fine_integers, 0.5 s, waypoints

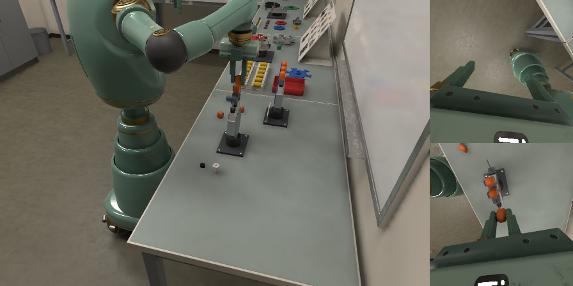R 345 -383 284, 0 -2 -100, 85 -53 1, 21. L 293 438 304, 0 0 -100, 0 -100 0, 110. Base. Camera 46 -1212 711, 21 76 -61, 97 -26 0
34540,-38327,28385,27322,15144,-108,2138,29256,43753,30435,-31414,18,45,11000,0,0,0

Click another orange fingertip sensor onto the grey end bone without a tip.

34374,-36924,27467,27123,15658,-121,30,29244,43751,30412,-31425,16,45,11000,-2,-3,0
